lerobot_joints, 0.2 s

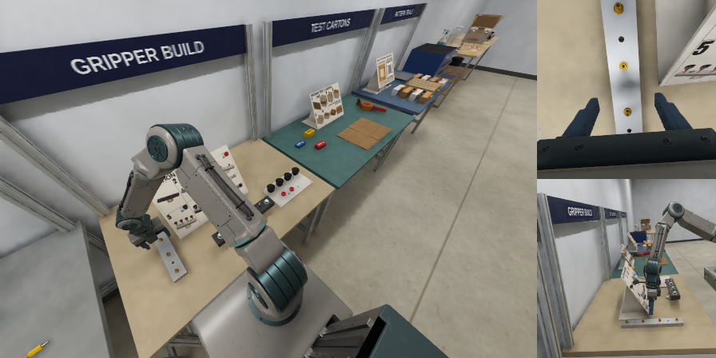R joints -1 52 34 104 -56 35 70, 542 220 96, 12 0 -99, 0 -100 0, 76. Torso joints 615. Base. Camera -17 96 826, 51 -46 -73, -67 -74 0
{"j1.pos": -0.7, "j2.pos": 51.7, "j3.pos": 33.8, "j4.pos": 104.4, "j5.pos": -56.0, "j6.pos": 35.4, "j7.pos": 70.1, "grip.pos": 69, "t1.pos": 614.9, "forward.pos": 0.0, "left.pos": 0.0, "turn_left.pos": 0.0}

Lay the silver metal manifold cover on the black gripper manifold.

{"j1.pos": -3.7, "j2.pos": 55.6, "j3.pos": 29.7, "j4.pos": 103.2, "j5.pos": -58.9, "j6.pos": 31.7, "j7.pos": 72.9, "grip.pos": 69, "t1.pos": 614.8, "forward.pos": 0.0, "left.pos": 0.0, "turn_left.pos": 0.0}
